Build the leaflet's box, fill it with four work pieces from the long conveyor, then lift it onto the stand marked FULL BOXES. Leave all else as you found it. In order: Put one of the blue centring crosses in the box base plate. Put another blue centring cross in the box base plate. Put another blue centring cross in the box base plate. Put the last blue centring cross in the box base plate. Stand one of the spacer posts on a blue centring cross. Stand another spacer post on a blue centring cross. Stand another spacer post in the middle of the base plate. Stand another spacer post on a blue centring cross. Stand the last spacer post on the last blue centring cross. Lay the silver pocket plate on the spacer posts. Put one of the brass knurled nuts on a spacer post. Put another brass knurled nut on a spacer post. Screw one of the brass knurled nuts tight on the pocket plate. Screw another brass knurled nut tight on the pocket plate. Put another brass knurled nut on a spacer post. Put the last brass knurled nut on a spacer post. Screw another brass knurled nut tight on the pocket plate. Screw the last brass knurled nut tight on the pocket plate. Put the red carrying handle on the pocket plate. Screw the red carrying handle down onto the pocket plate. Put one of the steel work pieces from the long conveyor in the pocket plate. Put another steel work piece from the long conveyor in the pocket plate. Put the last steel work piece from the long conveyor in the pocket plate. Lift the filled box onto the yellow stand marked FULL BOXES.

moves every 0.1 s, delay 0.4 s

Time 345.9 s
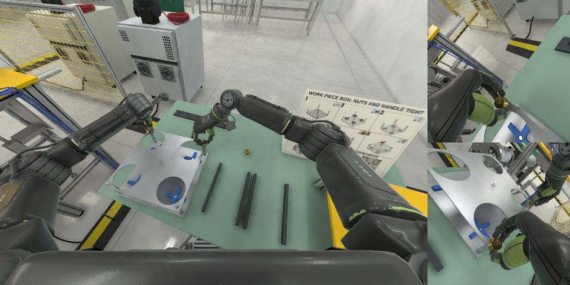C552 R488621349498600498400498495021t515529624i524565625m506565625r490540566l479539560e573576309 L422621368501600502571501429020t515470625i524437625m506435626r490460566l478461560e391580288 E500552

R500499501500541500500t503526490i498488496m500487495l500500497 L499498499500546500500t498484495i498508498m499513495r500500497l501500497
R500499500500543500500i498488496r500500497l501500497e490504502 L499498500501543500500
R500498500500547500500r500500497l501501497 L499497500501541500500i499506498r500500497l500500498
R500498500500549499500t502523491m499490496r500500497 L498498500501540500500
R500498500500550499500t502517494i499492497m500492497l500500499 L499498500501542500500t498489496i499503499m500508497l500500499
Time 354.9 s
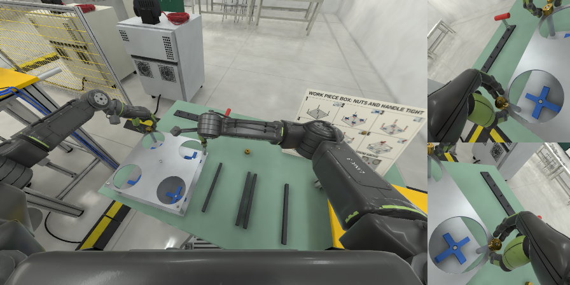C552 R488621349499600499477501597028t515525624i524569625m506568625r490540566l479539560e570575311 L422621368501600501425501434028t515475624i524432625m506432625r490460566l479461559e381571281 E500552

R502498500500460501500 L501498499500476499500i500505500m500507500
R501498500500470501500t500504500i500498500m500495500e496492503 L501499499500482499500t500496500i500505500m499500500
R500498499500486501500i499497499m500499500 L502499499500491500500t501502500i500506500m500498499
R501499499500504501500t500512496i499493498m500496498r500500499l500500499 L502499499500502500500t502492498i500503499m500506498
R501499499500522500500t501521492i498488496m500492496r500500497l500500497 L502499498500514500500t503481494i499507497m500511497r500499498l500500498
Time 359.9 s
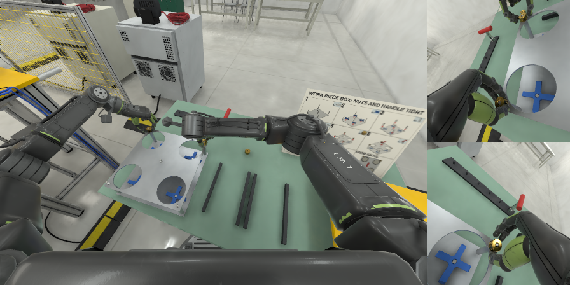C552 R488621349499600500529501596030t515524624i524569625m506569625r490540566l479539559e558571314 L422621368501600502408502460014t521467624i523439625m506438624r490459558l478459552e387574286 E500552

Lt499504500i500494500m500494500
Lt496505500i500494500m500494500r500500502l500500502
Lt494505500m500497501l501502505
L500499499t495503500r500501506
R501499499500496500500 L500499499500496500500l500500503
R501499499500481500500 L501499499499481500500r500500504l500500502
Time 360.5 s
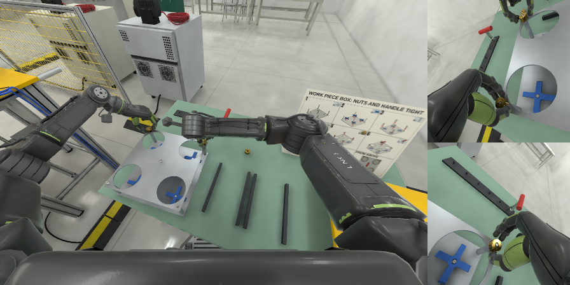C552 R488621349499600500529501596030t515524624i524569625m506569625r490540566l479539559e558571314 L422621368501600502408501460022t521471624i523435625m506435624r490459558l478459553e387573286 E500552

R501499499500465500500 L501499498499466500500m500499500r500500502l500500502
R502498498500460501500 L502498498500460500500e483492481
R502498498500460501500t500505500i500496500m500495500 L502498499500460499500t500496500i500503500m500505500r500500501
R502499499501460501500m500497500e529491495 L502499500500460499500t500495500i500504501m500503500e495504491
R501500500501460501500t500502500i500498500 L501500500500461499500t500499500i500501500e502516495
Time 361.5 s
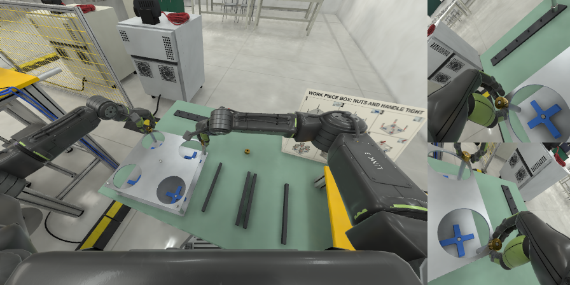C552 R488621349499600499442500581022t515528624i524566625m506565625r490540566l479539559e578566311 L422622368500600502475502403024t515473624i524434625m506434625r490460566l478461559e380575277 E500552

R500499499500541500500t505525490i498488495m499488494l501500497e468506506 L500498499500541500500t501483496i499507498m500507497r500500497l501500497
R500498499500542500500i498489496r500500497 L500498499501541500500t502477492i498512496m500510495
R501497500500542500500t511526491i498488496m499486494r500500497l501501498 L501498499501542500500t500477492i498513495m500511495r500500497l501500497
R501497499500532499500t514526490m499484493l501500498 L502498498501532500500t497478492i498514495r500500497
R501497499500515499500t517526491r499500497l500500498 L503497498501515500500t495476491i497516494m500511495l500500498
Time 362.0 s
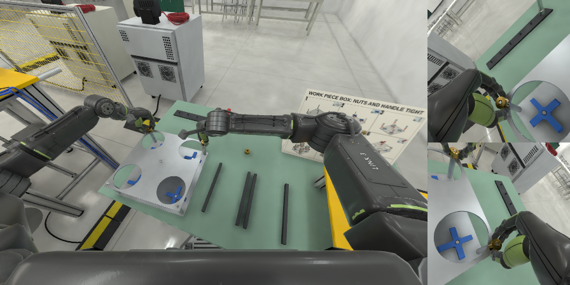C552 R488622349498600499477501597015t511532624i524562625m506562625r491540564l479539558e569569313 L421622368500600501440501420018t516471624i524438626m506439625r490460565l479461559e382575279 E500552

Rt519524492i497491497m500487494r499500497l500500498 Lt494475490r500500497l500500498
Rt520522492i497492497l500500498 L502497497500501501500t493475490i497515494l500500498
Rt521521493m500488495r500501498l500501498 Lt492476491m500509495r500499497l500499498
Rt520519494i497493497m500489495r500501498
Rt519518494l500501499 Lt491478491i498514495l500499498
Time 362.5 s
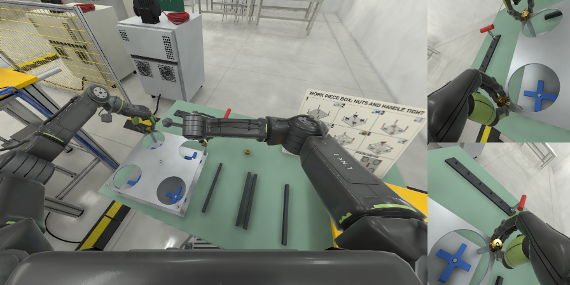C552 R488622348499600499528501596012t504534623i525559624m506562625r490540560l479539555e559572313 L422622368501600502409502459015t522469624i524438625m506442625r490460561l479461555e388575286 E500552

Rt512513497i498495498m499492497 Lt496485495i499510497m500506497l500500499
Rt504504499i500498499m500498499r500500501 Lt498495499i500503499m500502499l500500501
Rt500499500i500501500m500501500l500499501 Lt500501500i500499500m500499500r500500501
Rt500497500i500503500m500504500 Lt500503500i499497500m500496500
Rt502495500i500505500m500505500 Lt499505500i499495500m500493500
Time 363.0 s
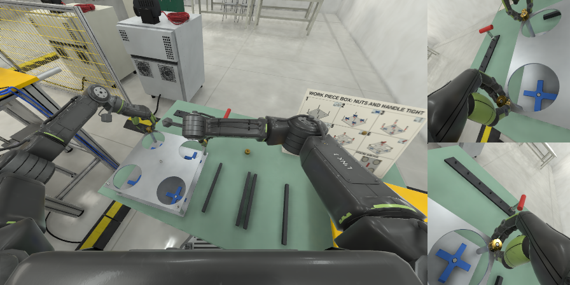C552 R488622348499600499527501596013t506533623i524560625m506562625r490541557l478541552e558572313 L421622368501600502408501460015t521469624i523438625m506441625r490459558l479459552e388575286 E500552

R501499498500501500500t507492501i500509501m500508500r500499503l501499503 Lt496507500i500493500m501489500r500501503l501501502
Rt508493501i499507501m500505500r500498503l501499504 Lt495504500i500496500m501492500r500502503l501502503
Rt507497501m500502500r500500505l500500502 Lm501496500r500500505l501502503
R501497499i499500500l500500502 L501498499t497500500l500501503
R501487499t502501500r500501503l500500502 L501493499r499499503
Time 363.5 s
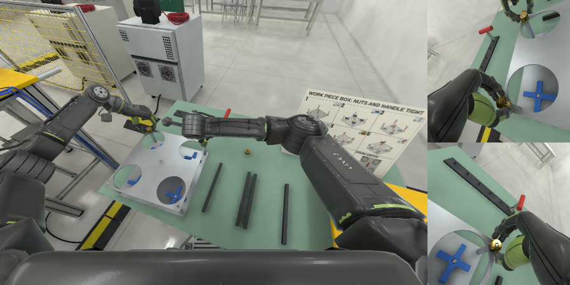C552 R488621349499600499528501596026t507527623i525566625m506568626r490540559l478540553e558572313 L422621368501600501408501460027t520475624i523432626m506434625r491460559l479460553e388575287 E500552

R502476499r500500502e502487503 L500487499
R504470498500499500500t501500500r500500502l501500502e504481504 L501484499r500500502l500500501
R510469498500497500500t501500500 L501483499l500500501
R526477495500491500500r500500501 L501482499
R542487493500486500500l500500501 L502481498l500499501
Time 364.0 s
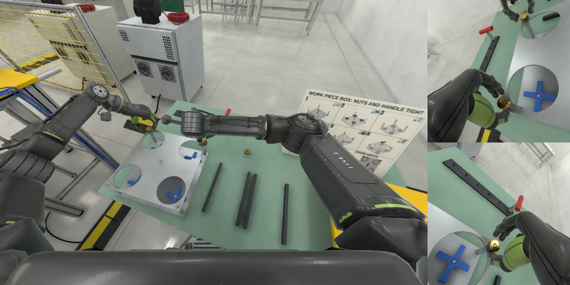C552 R488618349499600499529501596031t514524624i524570626m506570626r490540564l478539557e558571313 L422620368501600501408501460032t516477624i523430626m507430625r490460564l479462558e388575287 E500552

R551492492500484501500 L503481493500502500500
R552494491500483501500 L503484487500505501500
R551494490500483500500e562494473 L503489480500507501500
R550494491500483500500e558490468 L503493475500508500500
R549495491499483500500 L503496472500509499500
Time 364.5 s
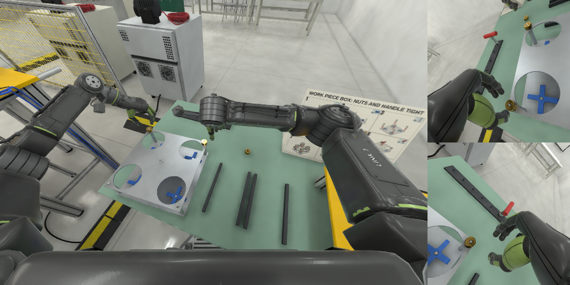C552 R501606347499600500514501599031t515524624i524570626m506570626r490540566l479539559e572564313 L422611368501600502408501460032t516477624i523430626m507430625r490460566l478461559e387572287 E500552

R550495491499482500500 L504497472500510500500
R551495491500482500500 L505497472500510500500
R552495491500483500500 L504498472499510500500
R551495491500483500500 L504497473499509500500
R550494492500483500500 L504497474500509500500
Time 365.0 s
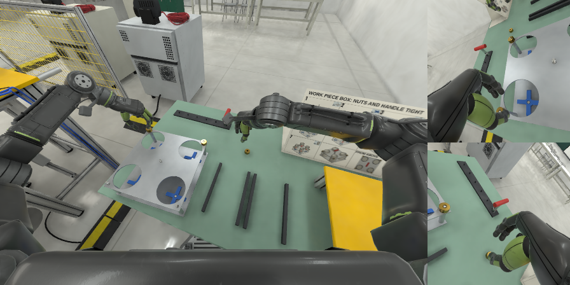C552 R528604342498600499481501598031t515524624i524569626m506570626r490540566l479539560e604561298 L423607356500600502403501474032t516477624i523430626m507430625r490460566l478461559e382571282 E500552

R549495491499483500500 L503497476500508500500
R546495492499484500500 L502498479500507500500e494495491
R540496493500486500500 L502498483499506500500
R530497494500489500500 L501498487499504500500
R515498497500494500500 L501499493500503499500
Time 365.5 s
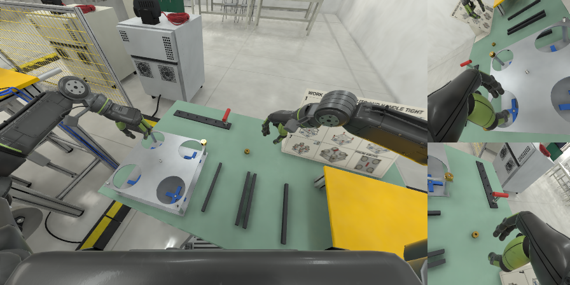C552 R555601338498600499451500587031t515524624i524569626m506570626r490540566l479539560e625557271 L425606342500600502400500492032t516477624i523430626m507430625r490460566l478461559e376570274 E500552

R504498499
L499500499500500500500
hold
L500499499
hold
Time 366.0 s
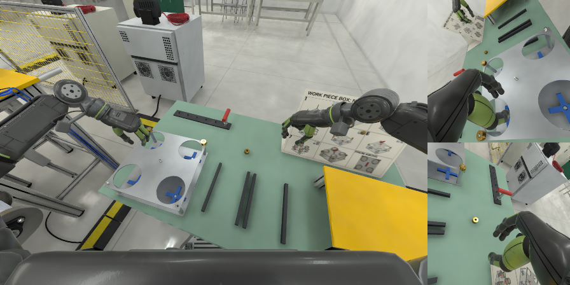C552 R570600336498600499436499577031t515524624i524569626m506570626r490540566l479539560e630554257 L425606336500600502400500500032t516477624i523430626m507430625r490460566l478461559e374569271 E500552

R499499498 L500499500
hold
hold
hold
B501497497
B502488490
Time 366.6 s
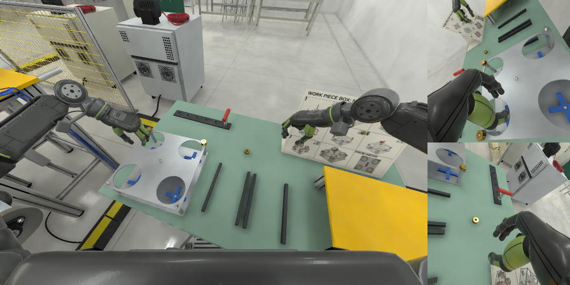C552 R570600336498600499436499577031t515524624i524569626m506570626r490540566l479539560e630554257 L425606336500600502400500500032t516477624i523430626m507430625r490460566l478461559e374569271 E500552

B503476481
B504465472
B505455464
R504501499 B506447457
B507443453
B507441451
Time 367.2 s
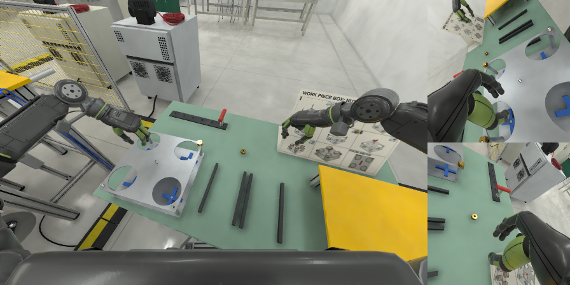C552 R571599336499600499436500577031t515524624i524569626m506570626r490540566l479539560e633554257 L426606336501600502400501500032t516477624i523430626m507430625r490460566l478461559e377569271 E500552

B506441452
B506443454
B506448457
B505456463
B504465471
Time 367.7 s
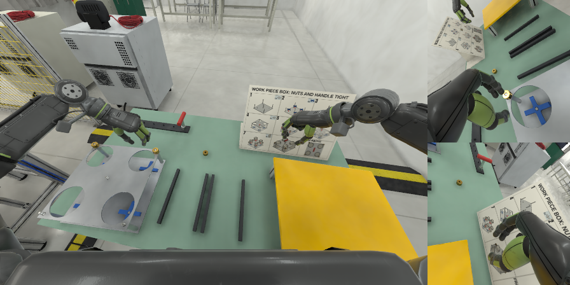C552 R570600335498600499436500577031t515524624i524569626m506570626r490540566l479539560e634554254 L425606336500600502400500500032t516477624i523430626m507430625r490460566l478461559e378569273 E500552

B503475480
B502488490
hold
hold
hold
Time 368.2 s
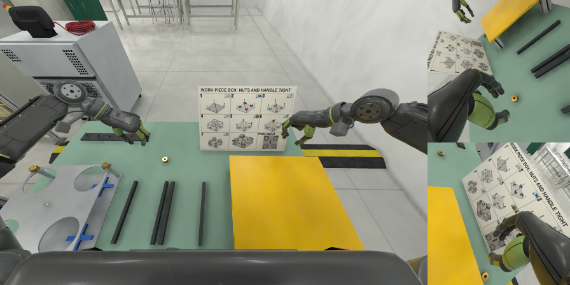C552 R570600335498600499436499577031t515524624i524569626m506570626r490540566l479539560e629554256 L425606336500600502400500500032t516477624i523430626m507430625r490460566l478461559e372569270 E500552

hold
R504500499500500500500
hold
hold
hold
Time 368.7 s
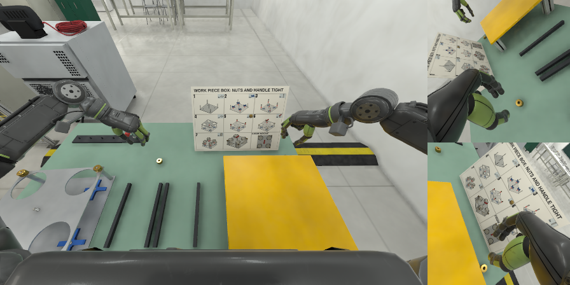C552 R570599336498600499436500577031t515524624i524569626m506570626r490540566l479539560e631554257 L425606336501600502400501500032t516477624i523430626m507430625r490460566l478461559e375569271 E500552

L501501499t499501500i500498500m500499500
L509508502500503500500t499502500m500498500
L517517505500507500500
L517529505500507500500t500501500
L512539504500504500500
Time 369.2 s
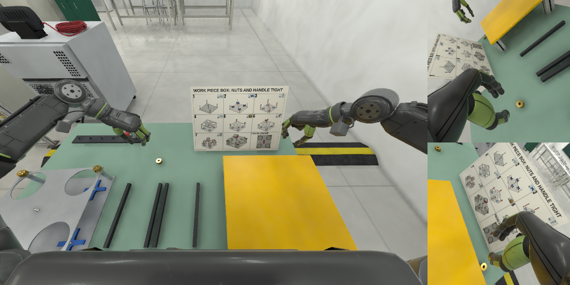C552 R570600336498600499436500577031t515524624i524569626m506570626r490540566l479539560e630554257 L425606336500600502400500500032t516477624i523430626m507430625r490460566l478461559e374569271 E500552

L507543502501502500500
L503543500501502500500
L502537499
L501529499
L500515499
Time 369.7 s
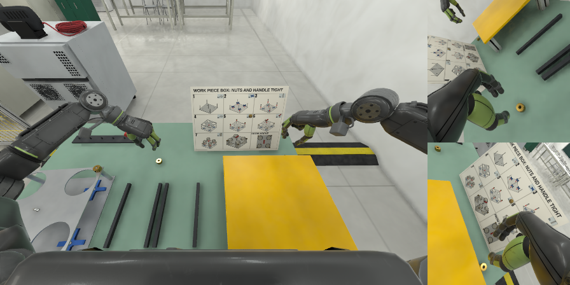C552 R570600336498600499436500577031t515524624i524569626m506570626r490540566l479539560e630554257 L432618338500600501400500508036t515478624i523428626m507428625r490460566l478461559e378575275 E500552

L500504499
hold
hold
R506500503500491501500t500498500i500503500m500502500 L499499499
R513502507499481501500
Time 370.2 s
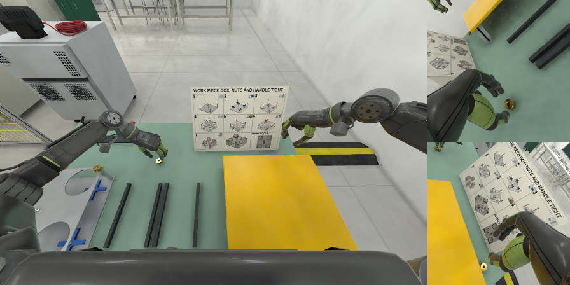C552 R570600336498600499436500577031t515524624i524569626m506570626r490540566l479539560e630554257 L433636339500600502401500510036t515478624i523428626m507428625r490460566l478461559e382582275 E500552

R518506511498475501500t500498500
R520512512498472502500 L500499499
R520521512498471502500
R518531511498473501500
R514539508499479500500
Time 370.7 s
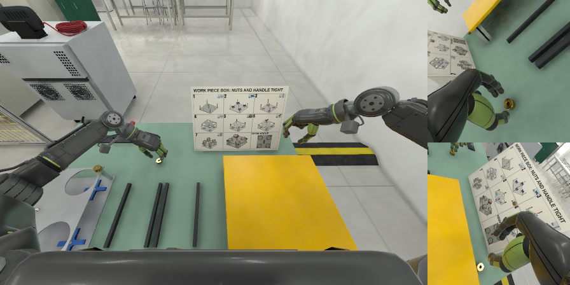C552 R575601339498600497420500560035t515522624i524572626m506572626r490540566l479539560e629556261 L433636339500600502401500510036t515478624i523428626m507428625r490460566l478461559e382582276 E500552

R509541504500486500500 L499499498
R505537501500493500500
R502529500500497500500
R500516499e497503505
R500504499 L500499499
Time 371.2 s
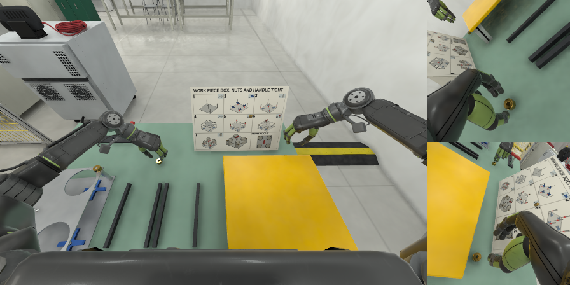C552 R583616344497600494403499523036t515521624i524572626m506572626r490540566l479539560e624562271 L433636339500600502401500510036t515478624i523428626m507428625r490460566l478461559e381582275 E500552

hold
hold
R500509499 L501504498
R500518498 L502509497
R500522497 L501511497e501501500
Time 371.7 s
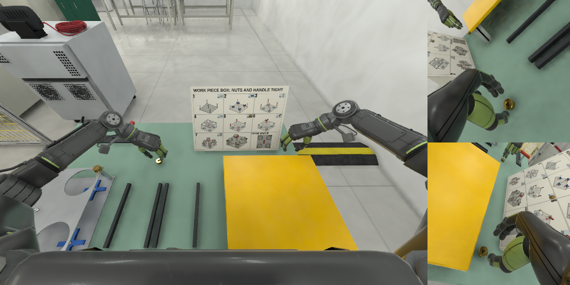C552 R584627344497600493402499519036t515521624i524572626m506572626r490540566l479539560e622566275 L433636338500600502401500510036t515478624i523428626m507428625r490460566l478461559e381582275 E500552

R501522498501500500500 L500510498
R500521498 L499508499
R500518499 L500507499
R500513499 L500505499
R500510499 L500504499
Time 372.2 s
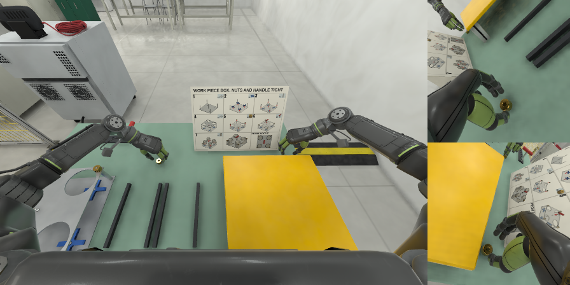C552 R585636344498600494402499519036t515521624i524572626m506572626r490540566l479539560e621570275 L433640338500600502401500510036t515478624i523428626m507428625r490460566l478461559e381583275 E500552

L500502499
R499500499
hold
Rt500511500i500488500m500489500 Lt500489500i500511500m500511500
Rt501507499i500496499m500496499l500500499 Lt501493499i500504499m500503499
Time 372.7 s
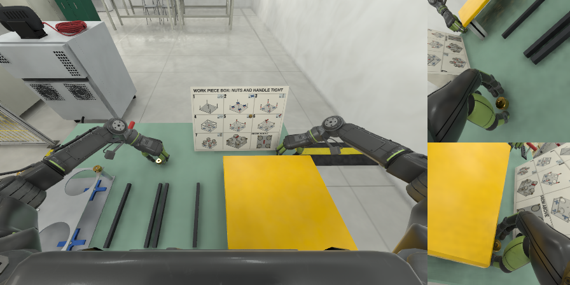C552 R585644344498600494402499519036t515521624i524572626m506572626r490540566l479539560e619573276 L433644338500600502401500510036t515478624i523428626m507428625r490460566l478461559e382584275 E500552

Rt500504500i500496500m500496500l501500500 Lt500497500i500504500m500503500
Rt500503499i500497499m500497499l501500500 Lt500497500i500504500m500505500
Rt501514496i499490498m500491497r500500498l500500499 Lt500498501i500504501m500504501
Rt502524492i498486496m500487495r500500497l500500497 Lt500497500i500504500m500505500
Rt503526490i498486496m499488495r500500497 Lt500493498i500504498m499503498
Rt503526490i498486495m499488495r500500497l501501497 Lt501483495i499508497m499507497r500500497l501500498
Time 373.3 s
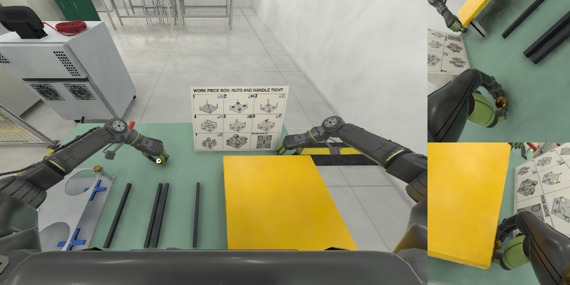C552 R585644344498600494402499519023t515528624i524566625m506566625r490540566l479539559e619573276 L433644338500600502401500510024t515472624i523434625m507433625r490460566l478461559e382584275 E500552

R500496499r500500497 L499497499t502478492i498510496m499509495
R500492499t503523491r500500497l501501498 L500492499t502484495i499507498m500508497r500500497l501500497
R500486500t503521492i497488496m500489495r500500497l500500498 L500485499t501488496r500500497
R500479500t503519493i498489496m500490496l500500498 L500479499l501500498
R500472500t503518494i498490497r500501497l500500498 L500473499t500487496r500500497l500500498
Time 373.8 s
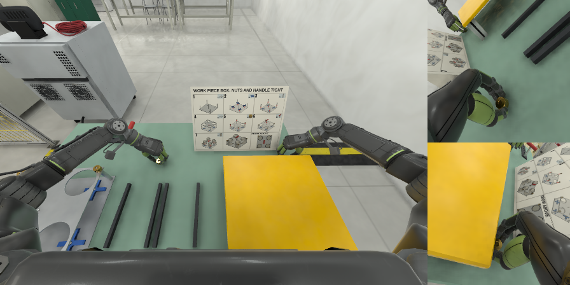C552 R585644344498600494402499519015t515532623i524562625m505562624r490540562l479539556e619573276 L433644338500600502401500510018t515470624i524438625m506436625r490460565l479461559e382584275 E500552

R500467500t503517495m500491497l500501498 L500469499t501485495i498508498r500500497l500500498
R500461501 L500463499t501483495m500509497l500500498
R500456501t502516495i498490497m500492497r499501499e504482500 L500456499t501482494i498509497r499499497l500499498
R500456501t502516495i498491497m500493497l500501499 L499456500t501483495l500499498
R500462501500500499500t501514495i498492497m500494497r499501499 L499463499t501484495i499508497
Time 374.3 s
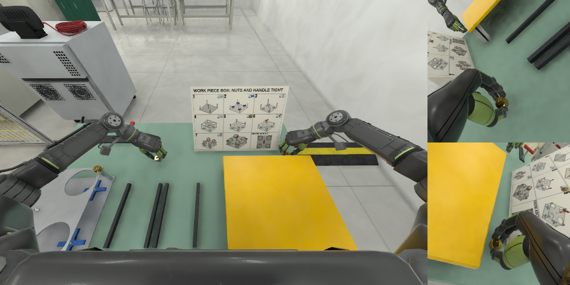C552 R585635344498600494402499519015t515532623i524562625m506562625r491540558l479540553e621570275 L434635338500600502401500510017t516469624i524439625m506437625r491460561l479461555e381581274 E500552

R499475500t501514496r500502499 L500475499
R500489500 L500489499t500485496i499507498m500507497r500498499l500499499
R500497499t502516495i499491497m500493497 L500497499
Rt502517494 Ll500499499
Rt502518494i499491497 L500499499t501486496i498506498
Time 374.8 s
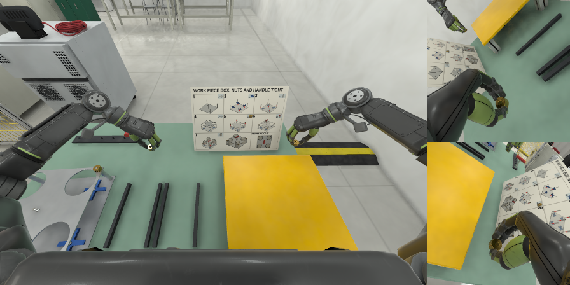C552 R585614345498600495402499519016t515531624i524562625m506562625r490542556l478542551e623562274 L433614338500600502401500510016t515469624i524439625m506437625r490459557l479460552e378575276 E500552

Lt501488496m500507497 B498501501
Lm500506497r500499500 B493506504
Li499506498 B486512509
B479519514
Lt501485496i499507498m500507498 B471525519
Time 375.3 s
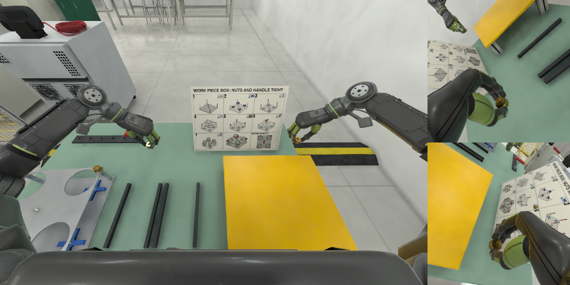C552 R585611345498600494402499519016t515531624i524562625m506562625r490543556l478542551e623561274 L434612338500600502401500510017t515469624i524439625m506437625r490458556l478458551e378574276 E500552

Lt501484495m500508497 B465530523
Li499508498 B459534526
B455538529
Lt501485496 B452541531
B449543533
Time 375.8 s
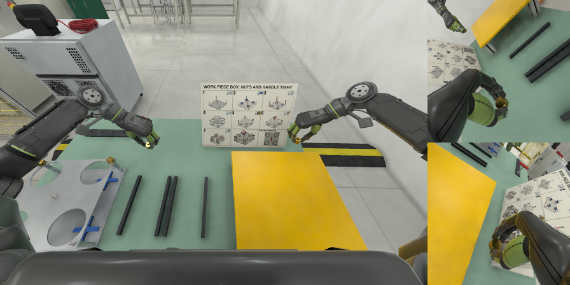C552 R584611344498600494402499518016t515531624i524562625m506562625r490543556l478542551e620561271 L433612337500600502401500510017t515469624i524439625m507436625r490457556l478458551e375573271 E500552

Lt501487496i498507498m499508497 B448544534
Li498506498m499507497 B447544534
Lt501488497 B448543533
Lt501489497i499505498m500506498 B450541532
B454538530
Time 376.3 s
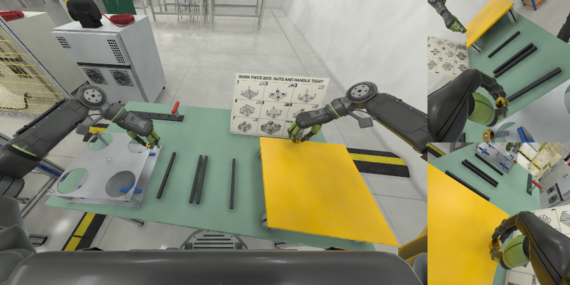C552 R585611345498600494402499519016t515531624i524562625m506562625r490543556l478542551e623561273 L434612337500600502401500510017t515469624i524439626m507436625r490457556l478458551e378574275 E500552

B459535527
B464531524
B469526520
B476521516
B483515511
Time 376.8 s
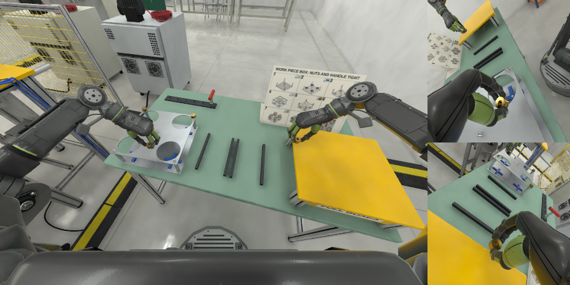C551 R585611345498600494402500519016t515531624i524562625m506562625r490543556l478542551e624561274 L434612338501600502400500510017t515469624i524439625m506437625r490457556l478458551e379574277 E500552

B491508506
hold
hold
hold
hold
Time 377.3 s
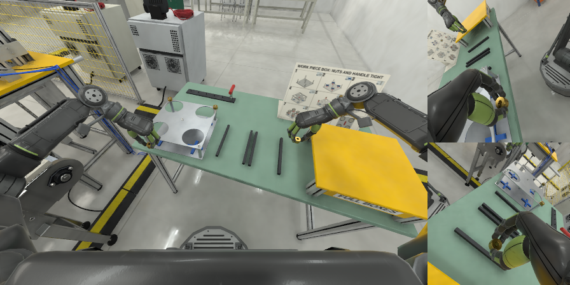C551 R585611346499600495402500519016t515531624i524562625m506562625r490543556l478542551e624561275 L434612338501600502401500510017t515469624i524439625m506437625r490457556l478458551e380574277 E500552

hold
R488497498500498500500 L497499501500491500500
R476499499500497500500 L496499506500481499500
R466500500500495500500 L494499509500474499500t501488496i499506498
R462499500500494500500 L493499510500470499500
